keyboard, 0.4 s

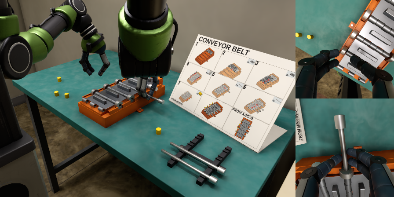R 2 471 857, -1 100 1, -68 0 -74, 10, tips 0 -14 145, 12 13 147, -12 13 147. L -204 383 883, -7 99 14, 96 10 -26, 21, tips 0 20 145, 12 -19 146, -12 -19 146. Base. Camera 1379, 0 50 87, 100 0 0

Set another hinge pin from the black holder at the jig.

R> d46 r1 s40 z18 thumb 0 -7 0 index 0 8 0 middle 0 7 0 L> x1
